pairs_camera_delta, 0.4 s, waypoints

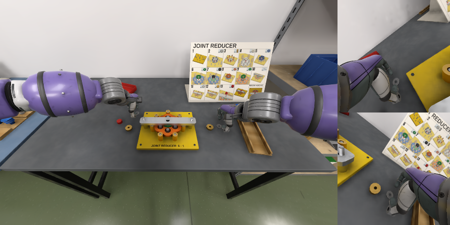R 238 53 513, 0 71 71, 0 -71 71, 21, tips 17 22 107, 17 72 107, 6 44 74, -10 40 66. L -165 -3 573, 0 71 70, -1 70 -71, 20, tips 16 -22 107, 17 -72 108, 6 -44 74, -10 -41 66. Base. Head 0 45. Camera 414, 0 -71 -71

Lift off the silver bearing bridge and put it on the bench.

R: position x=+0 y=-22 z=-22 rotation rx=-0.1 ry=+0.0 rz=+0.0 grip=+1 thumb thumb_x=+0 thumb_y=+0 thumb_z=+0 index index_x=+0 index_y=+0 index_z=+0 middle middle_x=+0 middle_y=+0 middle_z=+0 ring ring_x=+0 ring_y=+0 ring_z=+0 | L: position x=+0 y=-23 z=-21 grip=+1 index index_x=+0 index_y=+0 index_z=+0 middle middle_x=+0 middle_y=+0 middle_z=+0 ring ring_x=+0 ring_y=+0 ring_z=+0 | head pan=+0.1 tilt=+0.0
